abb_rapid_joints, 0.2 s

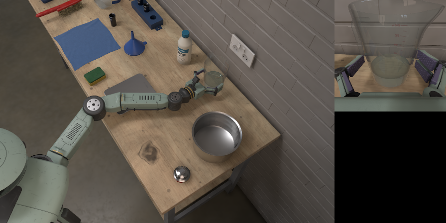R joints 11 97 98 66 -13 -37 90, 883 -596 956, 77 -63 -9, -63 -78 0, 120. Torso joints 539. Camera -87 -581 2198, 51 11 -86, 21 -98 -1
MoveAbsJ [11.0,97.3,97.9,65.5,-13.3,-36.6,90.3], vmax, fine, tool0;
g_MoveTo 119.9;
Set_torso [539.3];

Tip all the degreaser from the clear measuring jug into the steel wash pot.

MoveAbsJ [14.5,96.8,98.4,58.3,-14.5,-33.0,91.7], vmax, fine, tool0;
g_MoveTo 120.0;
